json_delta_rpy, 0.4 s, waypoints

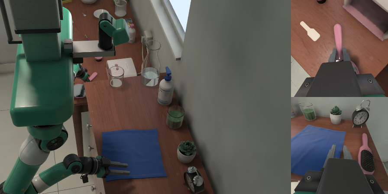R 269 -140 1020, 86 13 -50, 15 -99 0, 25. L 129 626 775, 27 38 -88, 82 -58 0, 19. Base. Camera 141 -1002 2420, 14 66 -74, 99 -14 7

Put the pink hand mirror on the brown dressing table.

{"right": {"position": {"x": -0.3, "y": -0.1, "z": 0.3}}, "left": {"position": {"x": -0.6, "y": -2.1, "z": 0.0}, "grip": 0.52}, "base": {"forward": -0.1, "left": 0.1, "turn_left": 0.0}}
